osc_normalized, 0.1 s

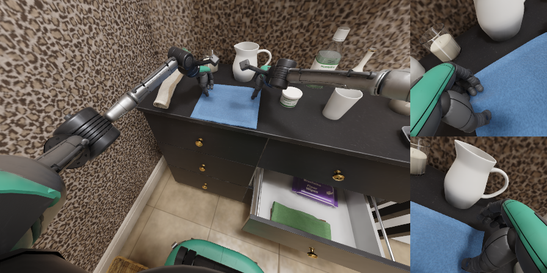R 731 16 893, 29 24 -93, 96 -3 29, 72, tips 15 4 125, 21 92 126, 4 90 126, -13 92 122, -27 91 108. L 706 209 868, 5 -19 -98, -100 0 -5, 34, tips 15 -22 124, 21 -72 125, 4 -72 125, -13 -68 122, -28 -70 109. Base. Head 18 42. Camera 144 26 1265, 60 23 -77, 30 -95 -5

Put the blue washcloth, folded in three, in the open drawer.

[-0.035, 0.002, -0.004, -0.008, 0.044, 0.006, -0.25, 0.000, 0.011, 0.000, 0.000, -0.018, 0.000, 0.000, -0.010, 0.000, 0.000, -0.010, 0.000, 0.000, -0.016, 0.003, 0.000, 0.000, 0.000, 0.000, 0.000, 0.000, 0.30, 0.000, 0.000, 0.000, 0.000, 0.000, 0.000, 0.000, 0.000, 0.000, 0.000, 0.000, 0.000, 0.000, 0.000, 0.000, 0.000, 0.000, 0.000, 0.000, 0.000]
